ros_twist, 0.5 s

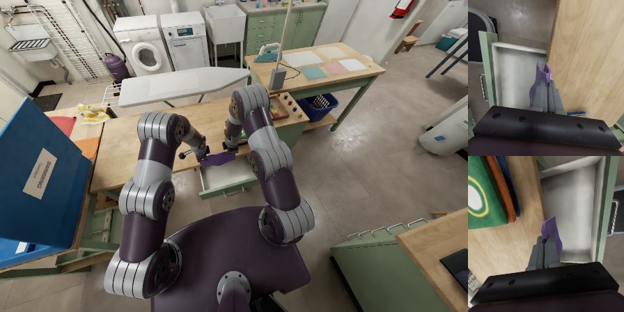R 515 -154 909, 24 0 -97, -97 1 -24, 5. L 516 8 909, 24 0 -97, 97 -1 24, 5. Base. Camera 11 -21 1643, 53 -16 -83, -29 -96 0

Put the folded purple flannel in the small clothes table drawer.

right_twist: {linear: {x: -0.024, y: -0.048, z: -0.056}, angular: {x: 0.00, y: 0.00, z: 0.00}}
right_gripper: {position: 0.004}
left_twist: {linear: {x: -0.026, y: -0.048, z: -0.057}, angular: {x: 0.00, y: 0.00, z: 0.00}}
left_gripper: {position: 0.004}
cmd_vel: {linear: {x: 0.000, y: 0.000}, angular: {z: 0.000}}
